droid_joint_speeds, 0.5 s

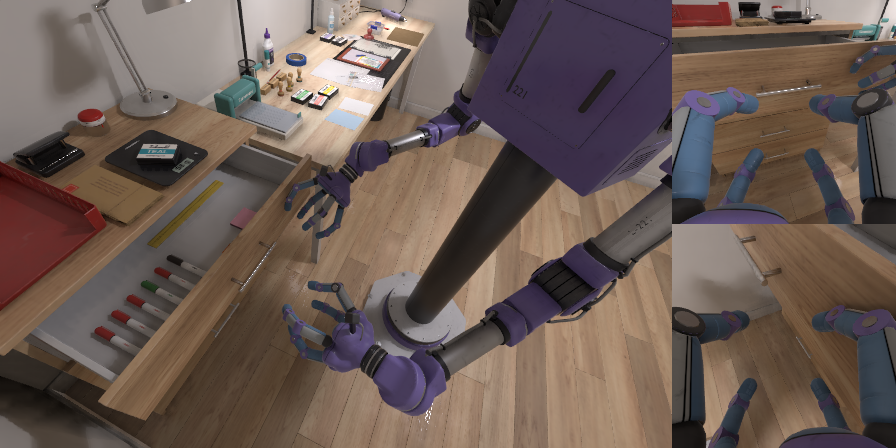R joints -26 8 114 32 -37 125, 519 -244 773, 81 19 -55, -21 -79 -58, 117, tips 0 -68 178, 61 -4 179, 0 68 179, -69 0 179. L joints 11 3 72 -120 79 -160, 639 43 822, 39 -90 -21, -59 -41 69, 90, tips 0 55 179, 54 0 179, 0 -54 179, -54 0 179. Camera 767 313 1493, -35 -54 -77, -89 44 10

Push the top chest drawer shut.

[0.09, 0.14, -0.08, 0.08, 0.01, 0.06, 0.40, 0.000, 0.000, 0.000, 0.013, 0.007, -0.002, 0.000, 0.000, 0.000, 0.000, 0.000, 0.000, 0.00, 0.00, 0.00, 0.00, 0.00, 0.00, 0.54, 0.000, 0.000, 0.000, 0.000, 0.000, 0.000, 0.000, 0.000, 0.000, 0.000, 0.000, 0.000]
